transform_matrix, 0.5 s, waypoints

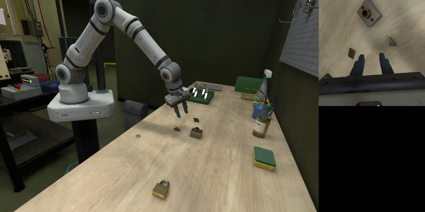R 403 534 83, -5 37 -93, 13 -92 -38, 35. Camera 1048 187 409, -88 30 -38, 31 95 5
matrix: 0.991 0.126 -0.051 0.403 0.136 -0.917 0.374 0.534 0.001 -0.378 -0.926 0.083; gripper: 0.035

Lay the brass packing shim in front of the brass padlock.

matrix: 0.986 -0.166 0.011 0.368 -0.166 -0.985 0.045 0.618 0.003 -0.046 -0.999 0.078; gripper: 0.044
